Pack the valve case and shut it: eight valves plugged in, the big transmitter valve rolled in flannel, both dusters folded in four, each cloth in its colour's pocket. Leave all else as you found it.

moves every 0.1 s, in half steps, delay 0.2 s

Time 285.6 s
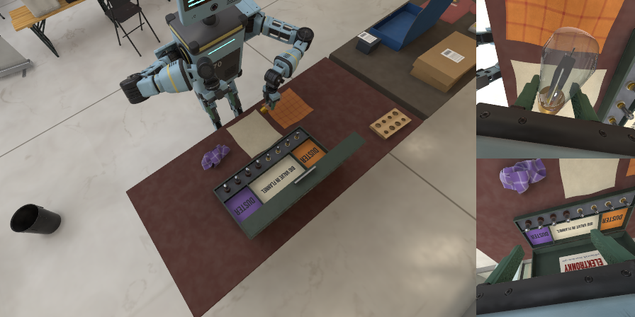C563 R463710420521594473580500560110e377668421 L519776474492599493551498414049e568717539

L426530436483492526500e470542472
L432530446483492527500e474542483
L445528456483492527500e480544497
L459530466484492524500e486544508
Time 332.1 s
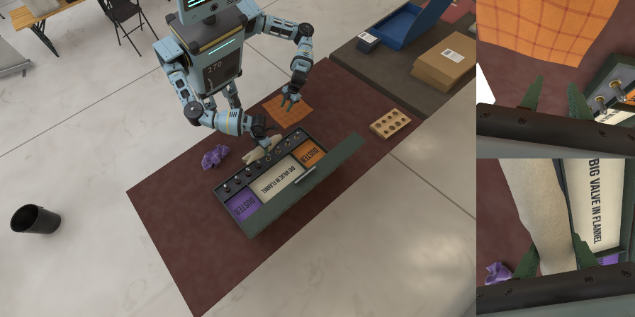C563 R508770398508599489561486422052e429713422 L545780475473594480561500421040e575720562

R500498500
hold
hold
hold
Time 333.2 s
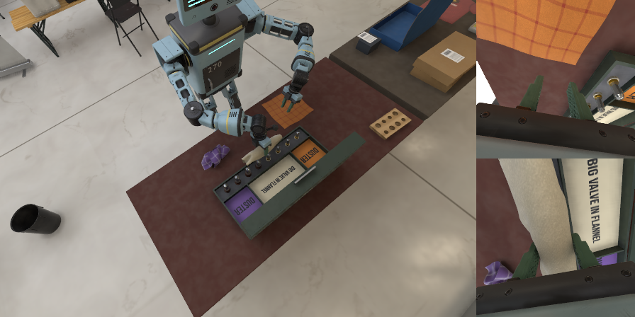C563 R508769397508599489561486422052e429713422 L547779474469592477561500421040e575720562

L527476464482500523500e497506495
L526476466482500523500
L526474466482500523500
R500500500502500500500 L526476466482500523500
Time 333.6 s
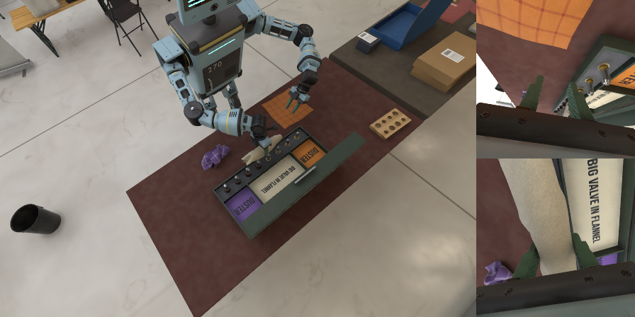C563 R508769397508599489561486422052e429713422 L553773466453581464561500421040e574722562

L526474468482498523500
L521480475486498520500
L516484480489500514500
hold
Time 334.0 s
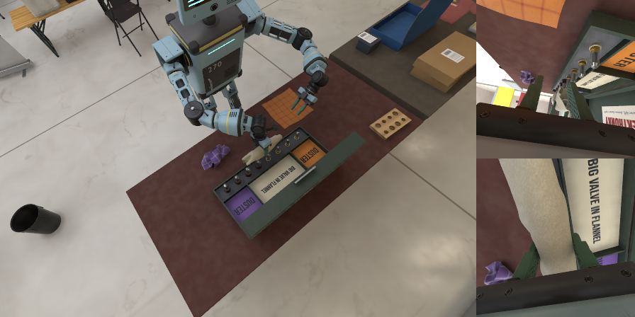C563 R509770397508599490561487422052e429713422 L558768459442568455561500421040e572725559

L503498496498500502500
L500500500
hold
R500498500
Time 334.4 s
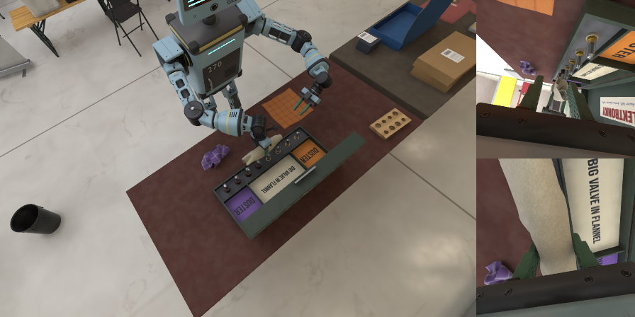C563 R509769397508599490561487422052e429713422 L560766457437561452561500421040e571727557

R498488500
R496476499
R496470497
R496474497
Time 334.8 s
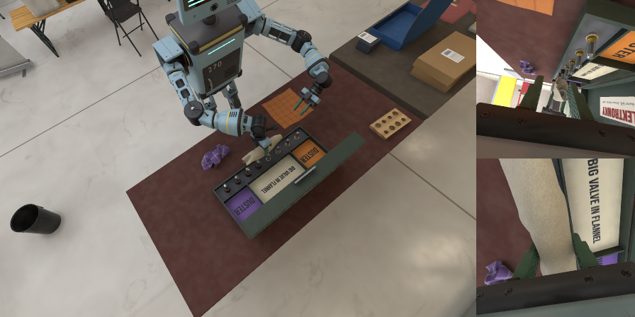C563 R508769397508599490561487422052e429713422 L560767457437561452561500421040e571727557

R498484500
hold
hold
hold
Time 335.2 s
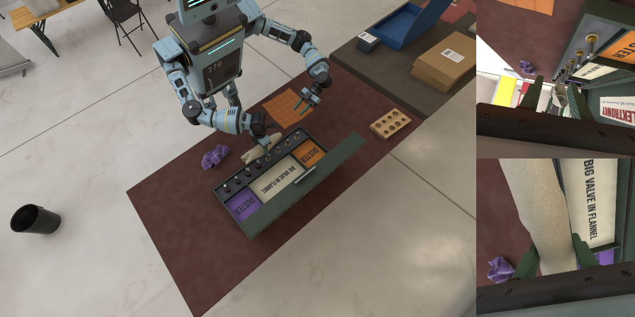C563 R508764397508599490561487422052e428710421 L560766457437561452561500421040e571727557

R500498500
hold
B501500500
B503500500
B505500500
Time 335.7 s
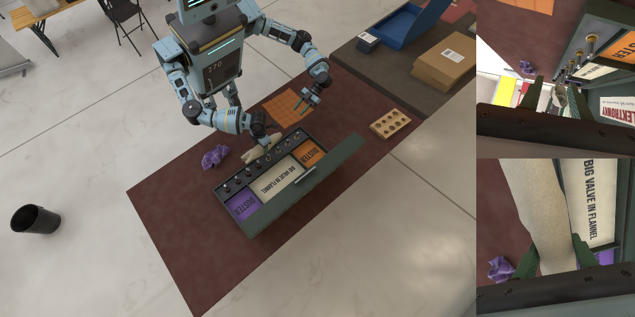C563 R508763397508599489561487422052e428710421 L560766457437561452561500421040e571727557

B506500500
B507500500
B509500500
B510500500
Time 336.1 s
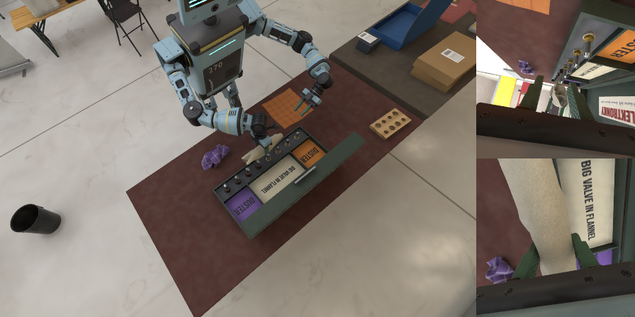C563 R509764395508599490561487422052e429710419 L561766455437561452561500421040e572727555

B510500500
B510500500
B510500500
B509500501
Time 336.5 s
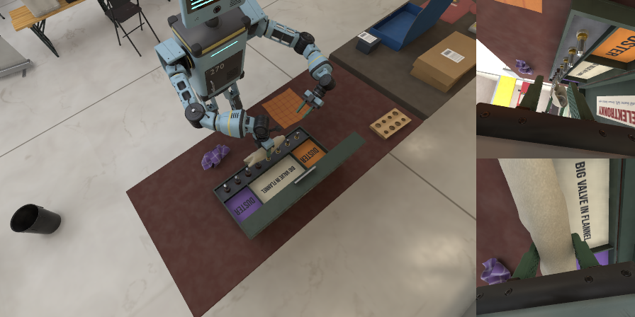C563 R512764392508599490561487422052e432710416 L564767452437561452561500421040e575727552

B509500501
B509500500
B508500500
B506500500
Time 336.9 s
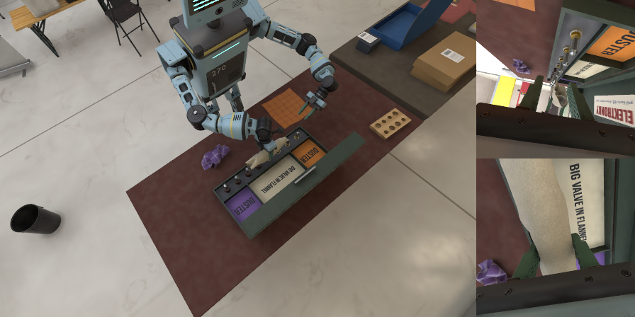C563 R514764389508599490561487422052e434710413 L567766449437561452561500421040e577727549

B505500500
B504500500
hold
hold
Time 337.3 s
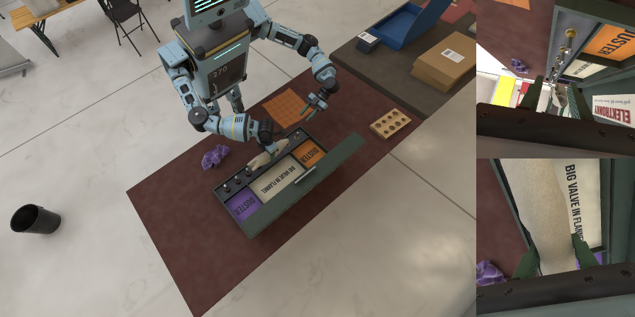C563 R516764387508599490561487422052e436710410 L568766447437561452561500421040e579727547

B501500500
B503500500
B505500500
B506500500
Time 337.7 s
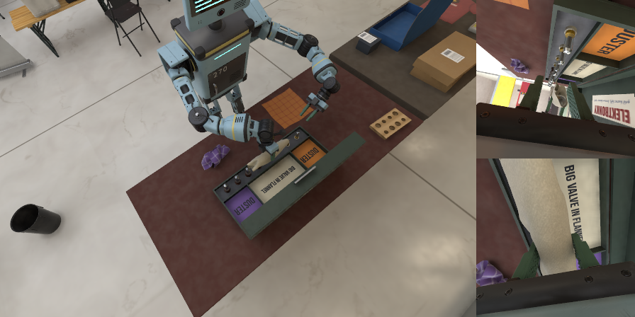C563 R516763386508599489561486422052e437710410 L569766446437561452561500421040e580727546

B508500500
B509500500
B509500500
B510500500
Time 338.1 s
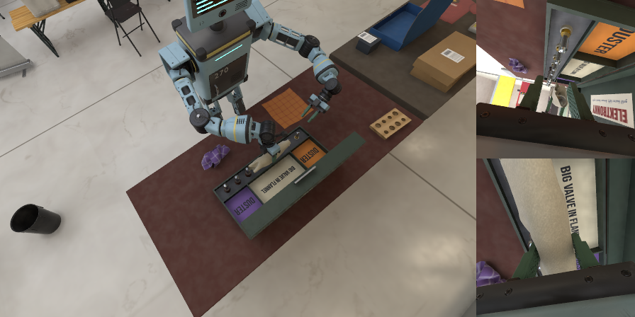C563 R518763384508599489561487422052e438710408 L570766444437561452561500421040e581727544

B510500500
B510500500
B510500500
B509500500
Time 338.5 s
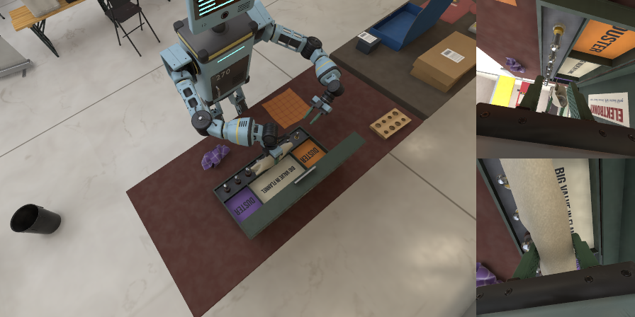C563 R521764380508599490561487422052e441710405 L573766440437561452561500421040e584727541

B508500500
B508500500
B507500501
B505500501
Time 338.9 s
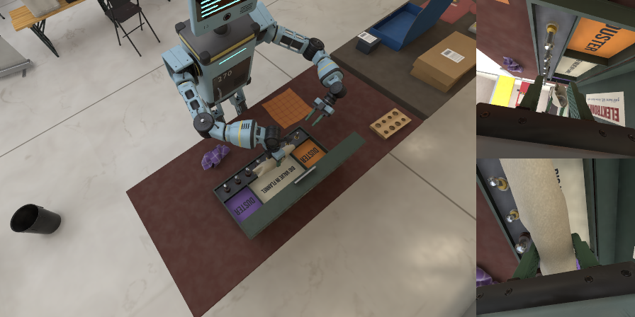C563 R523764377508599490561487422052e443710401 L575766437437561452561500421040e586727538

hold
B501500499
B501500500
B503500500
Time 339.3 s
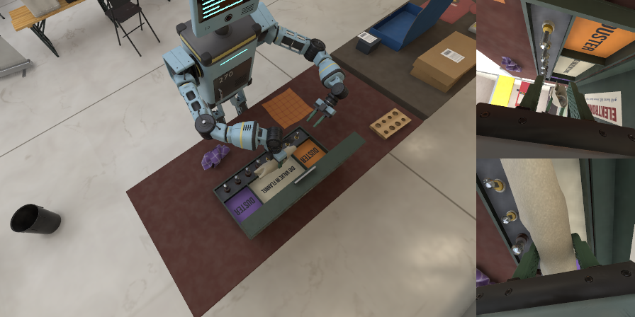C563 R524764376508599490561487422052e445710400 L577767436437561452561500421040e588727536

B505500500
B506500500
B508500500
B509500500
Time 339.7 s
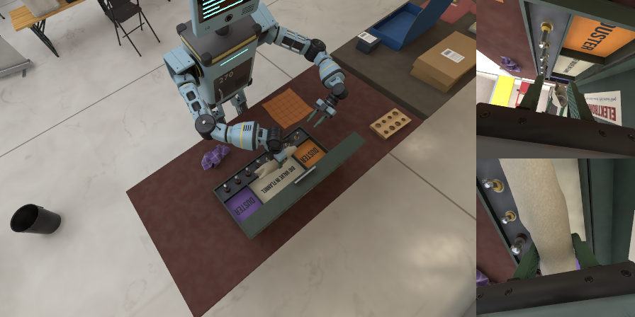C563 R525764375508599489561487422052e445710399 L577766435437561452561500421040e588727535

B510500500
B510500500
B509500500
B508500500
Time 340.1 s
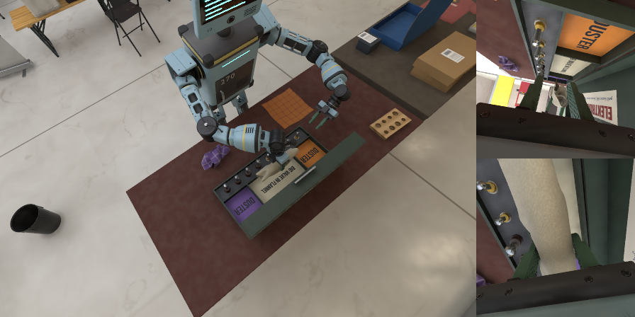C563 R528764372508599490561487422052e448710396 L580766432437561452561500421040e591727532

B507500500
B506500500
hold
hold
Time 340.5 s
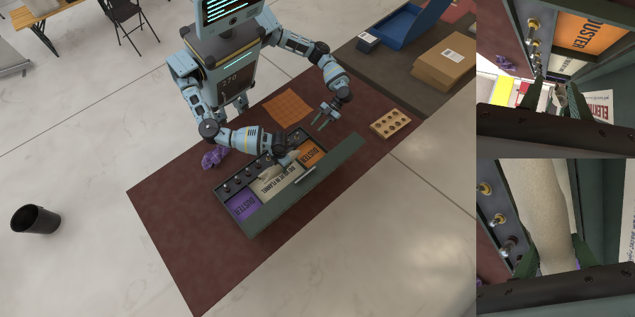C563 R530764369508599490561487422052e450710393 L582766429437561452561500421040e593727529

hold
hold
hold
hold
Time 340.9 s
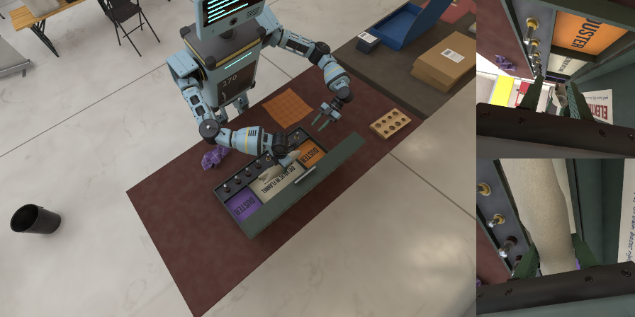C563 R530763369508599489561487422052e450710392 L582766429437561452561500421040e593727529

hold
hold
R505504493
R511512486
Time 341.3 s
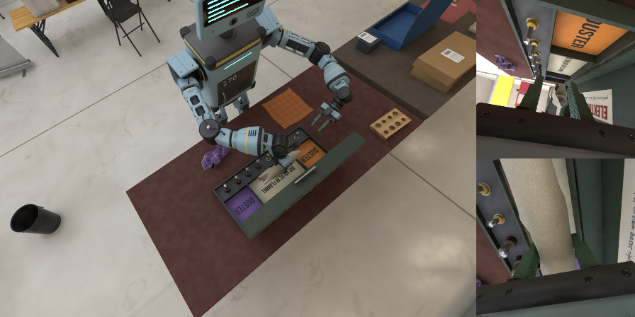C563 R530764369508599490561487422052e450710392 L582766429437561452561500421040e593727529

R514522478
R517528471
R517534473
R514538478498500500500
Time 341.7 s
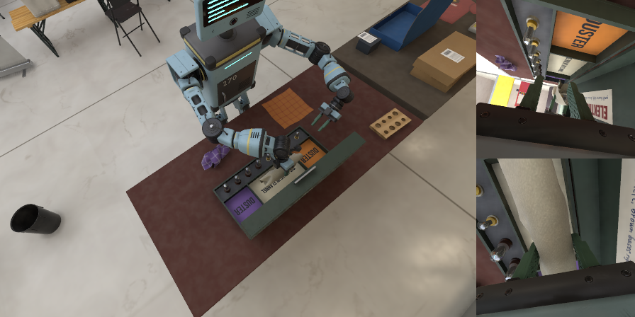C563 R532767365508599490561487422052e453711394 L582766429437561452561500421040e593727529

R509544485
R505544493
R503546496
R500544498
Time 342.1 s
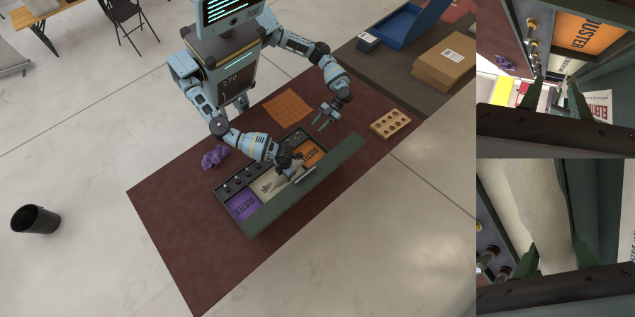C563 R535776361508599489561487422052e460714398 L582766429438561452561500421040e593727529

R502536500
R502526500
R500512498
R500504500
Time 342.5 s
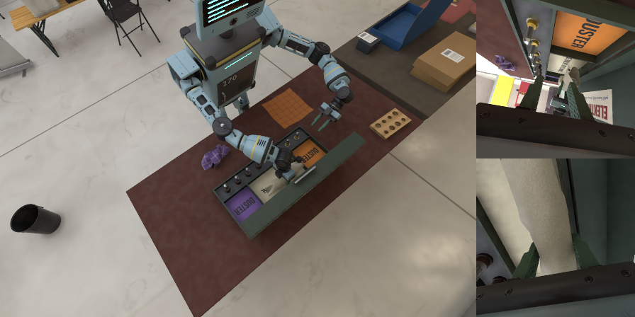C563 R535785360508599489561486422052e463718401 L582766429437561452561500421040e593727529

hold
hold
hold
hold
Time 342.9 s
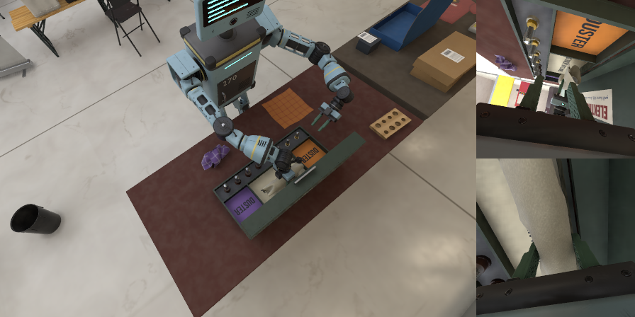C563 R535786360508599489561486422052e463719402 L582766429437561452561500421040e593727529

hold
R500504500
R500508502
R497514506
R495518507
R492518509
R492516511
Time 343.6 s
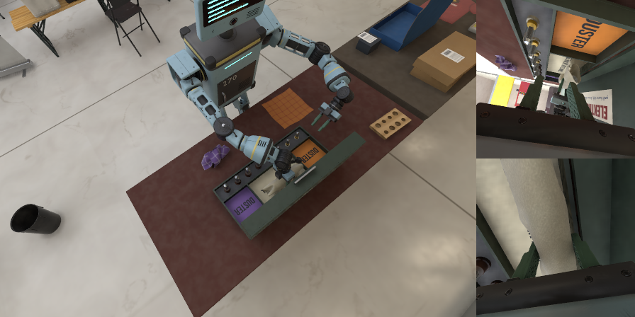C563 R535788361508599489561486422052e463720402 L582766429437561452561500421040e593727529

R490514512
R489514514
R489514514
R490514512
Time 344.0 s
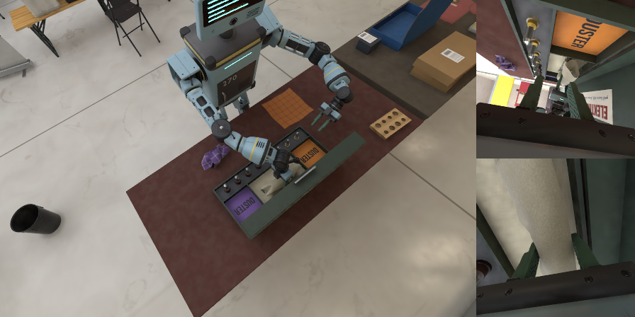C563 R533792363508599489561486422052e460722400 L582766429437561452561500421040e593727529

R492514513
R490514512
R489514514
R492514513
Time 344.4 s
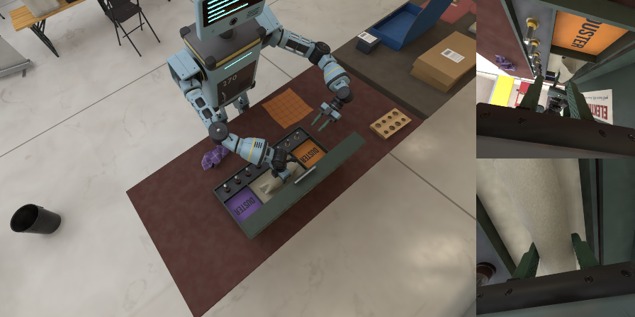C563 R531795366508599489561486422052e456724399 L582766429437561452561500421040e593727529

R492516511
R490516510
R492512509
R495508507
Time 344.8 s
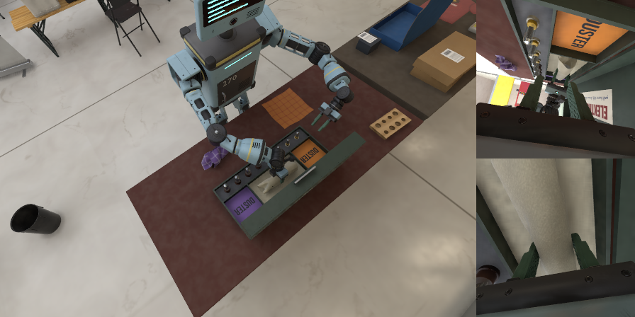C563 R529799368508599489561486422052e453726398 L582766429437561452561500421040e593727529

R497504504
hold
hold
hold
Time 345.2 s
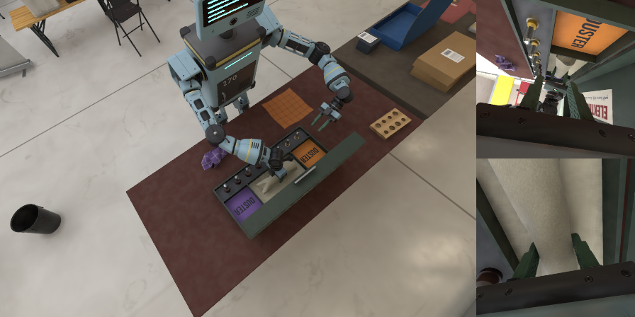C563 R528801370508599489561486422052e452728398 L582766429437561452561500421040e593727529

hold
hold
R500500502
R500502502
R500502500
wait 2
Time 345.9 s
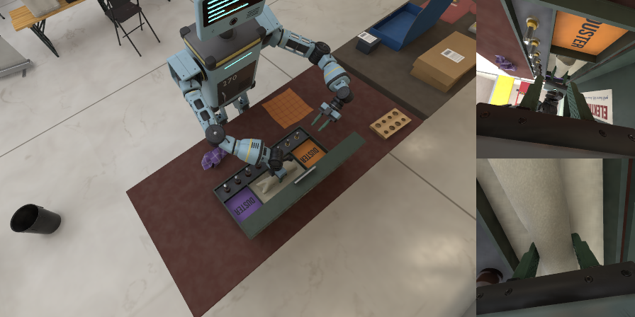C563 R528801370508599489561486422052e452728398 L582766429437561452561500421040e593727529

hold
R500500500
R500502500
R500504500
hold
R500500502
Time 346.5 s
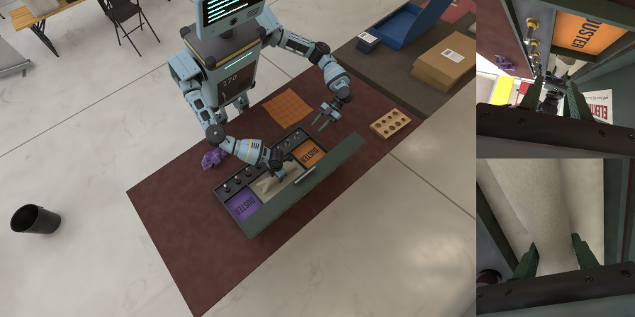C563 R528802370508599489561486422052e452728398 L582766429437561452561500421040e593727529

hold
hold
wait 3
R500500500500500500514
R500498500500500500506
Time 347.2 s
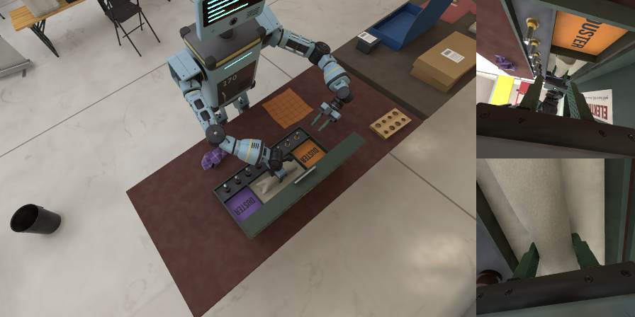C563 R528802370508599489561486422052e452728398 L582766429437561452561500421040e593727529

hold
hold
R500500498500502500507
hold
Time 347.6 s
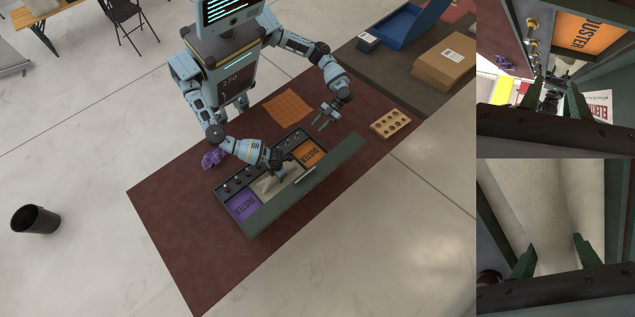C563 R528802370508599489561486422058e452728398 L582766429437561452561500421040e593727529

hold
hold
R500500502500498500505
hold
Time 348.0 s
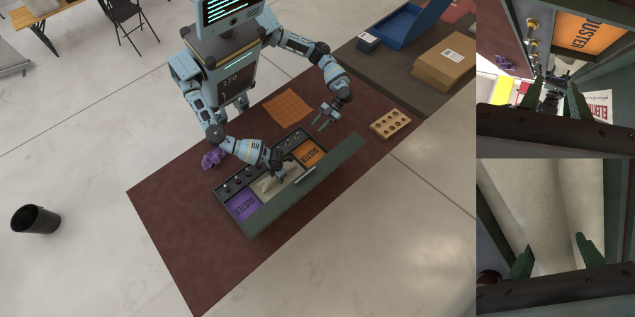C563 R528802370508599489560486421065e452728398 L582766429437561452561500421040e593727529

R500500500500500500500
hold
R500500500500500500507
hold
hold
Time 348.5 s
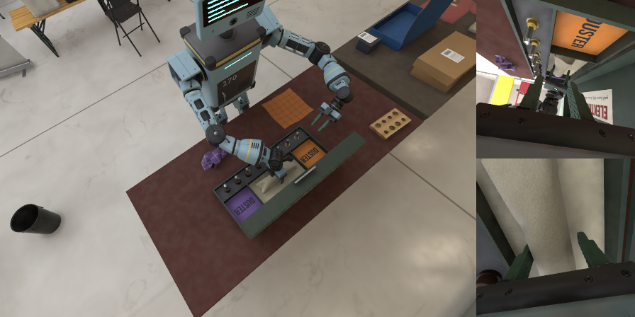C563 R528802370508599489561486422070e452728398 L582766429437561452561500421040e593727529

hold
R500500500500500500505
hold
hold
hold
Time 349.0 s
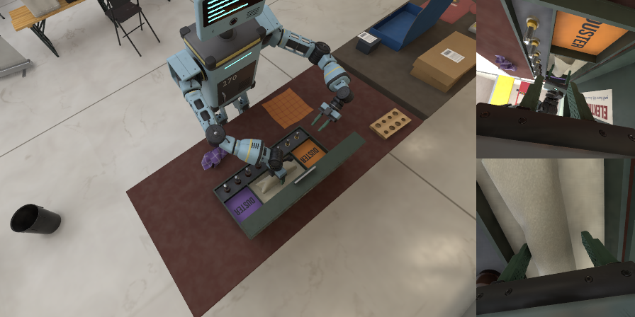C563 R528802370508599489561486422082e452728398 L582766429437561452561500421040e593727529

R500494500
R500484500
R500468502
R497456506
R495448507
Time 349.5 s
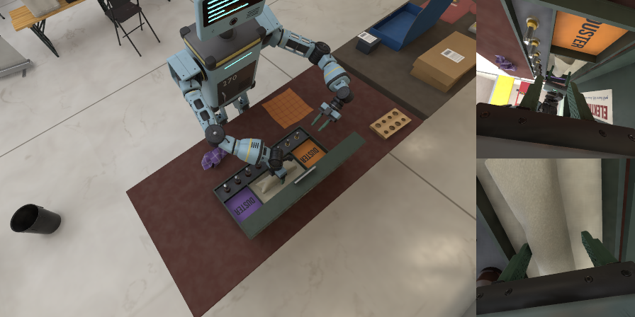C563 R528800370508599489561486422082e451727397 L582766429437561452561500421040e593727529

R492442509502500502500
R491432517505500505500
R491420531509500506500
R491414541511500508500
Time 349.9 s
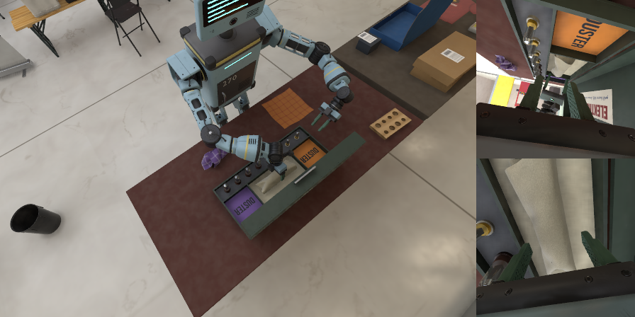C563 R527788372508599490561487422082e448722394 L582766429437561452561500421040e593727529

R492416547513500508500
R494426546511500508500
R496442536507500505500
R498464524505500505500
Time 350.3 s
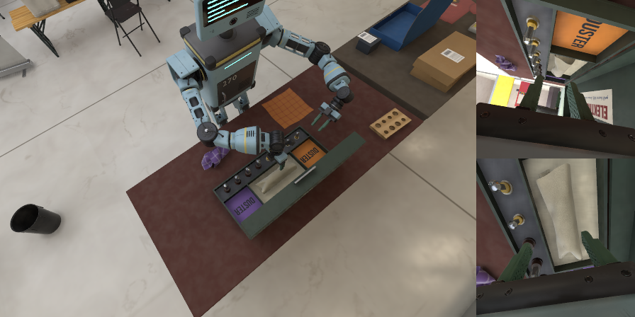C563 R525770381503600497561496421082e447715391 L582766429437561452561500421040e593727529

hold
R500498502
hold
hold
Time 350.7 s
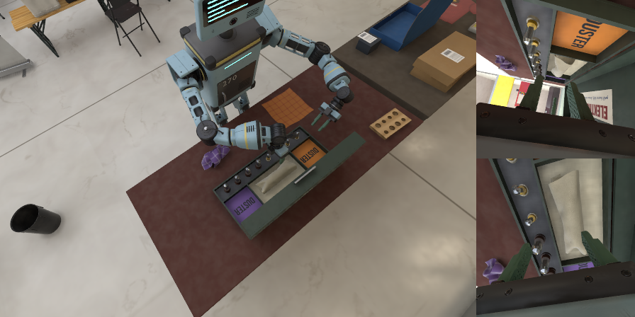C563 R524763385500600500561500421082e447711391 L582766429437561452561500421040e593727529

B500501500
B498504500
B496509500
B495513500
B493517500
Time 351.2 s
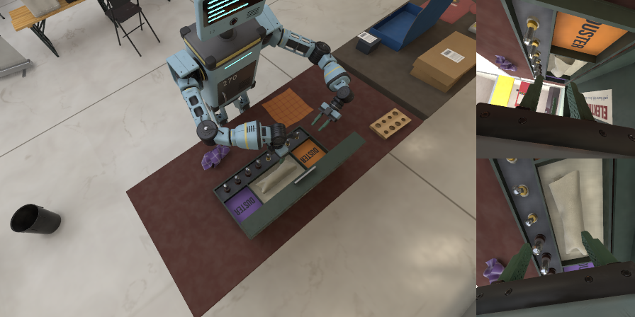C563 R525763386500600500561500421082e448711392 L583766429438561452561500421040e594727529

B491522500
B490525500
B489528500
B487531500
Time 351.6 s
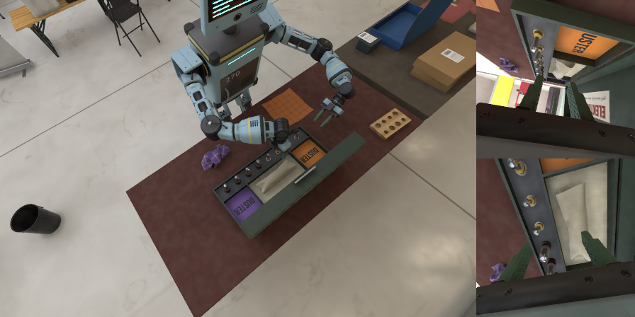C563 R529763393500600500561500421082e452711398 L587766437438561452561500421040e598727536

B486534500
B486536500
B486537500
B485537500
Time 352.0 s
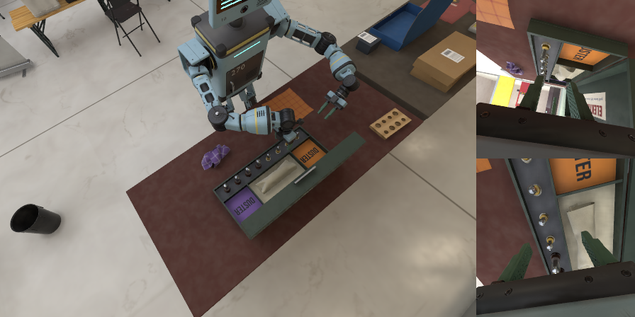C563 R537763407500600500561500421082e459711411 L595766450437561452561500421040e605727548

B485537501
B484537501
B485536500
B486535500
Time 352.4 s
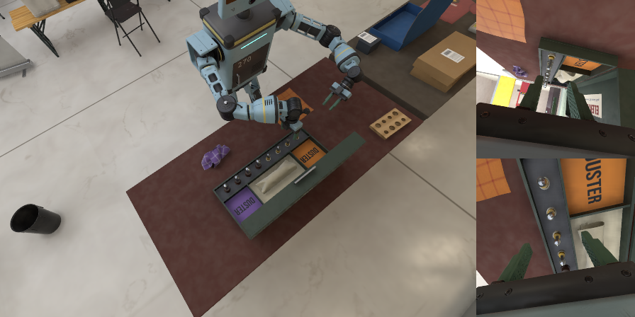C563 R546763422500600500561500421082e468711426 L604766465438561452561500421040e614727563

B487533500
B488531500
B489527500
B490524500
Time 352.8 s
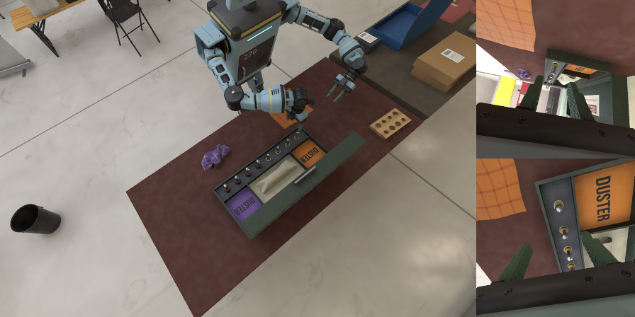C563 R554763436500600500561500421082e476711440 L612766479438561452561500421040e622727578

B492520500
B494516500
B495512500
B497508500
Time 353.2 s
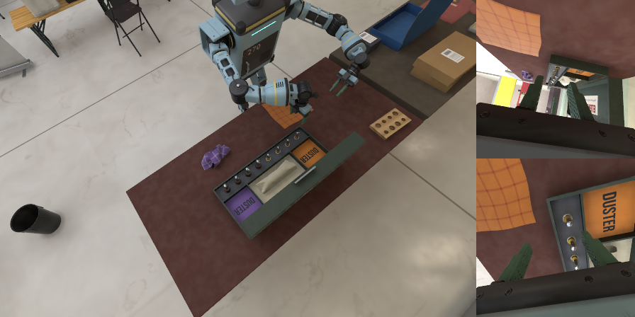C563 R559763445500600500561500421082e482711450 L617766489438561452561500421040e628727588

hold
hold
hold
R489504516500500500497 L489502504503500494500
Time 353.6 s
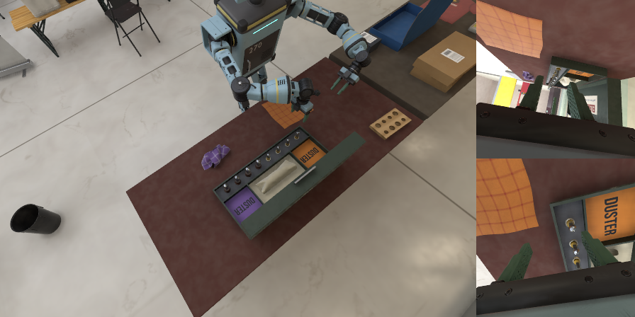C563 R561763448500600500561500421082e484711453 L619766491438561452561500421040e630727591

R479508537500502500495 L478504512508500489500
R466518557500504500495 L462506518513502482500
R457526570500504500495 L452512520518502477500
R453536573500504500495 L448516521519502475500
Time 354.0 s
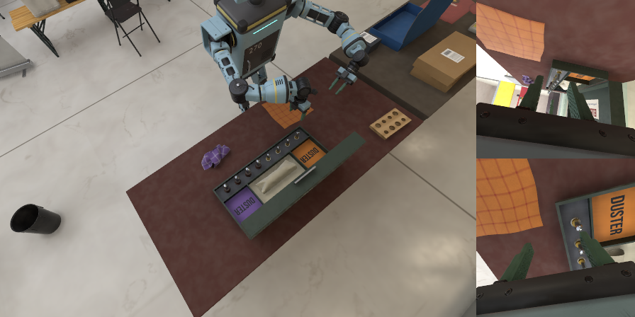C563 R558764452500600500561500420073e482712452 L616767493441567454561500421040e630726592

R455542571500504500495 L447520523519502475500
R458546568502504500495 L449526526519502475500
R460552566502504500495 L449528526519502475500
R463560563500502500495 L449528526519502475500e500484478
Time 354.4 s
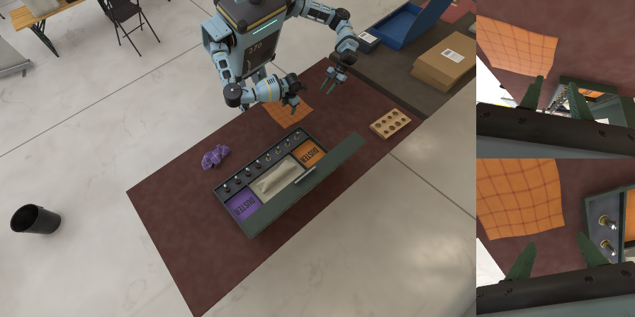C563 R548772468500600500558499419063e473717451 L604771497455582465560499420040e632722594

R466566555500500500495 L449530526519502475500
R469572549502500500495 L447532525519502475500
R472574544502500500495 L447536527521502475500
R480562533500500500495 L446540529519502475500
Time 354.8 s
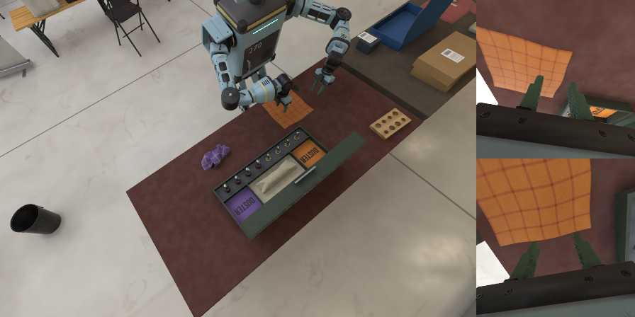C563 R540786481500600500557500418053e469725452 L593778503471593478559499419040e632720589

R488546522500500500495 L446548531519502475500
R496526511500500500495 L446560531518502477500
R499508504500500500495 L451566526516502478500
R500500500500500500497 L460556519511502484500
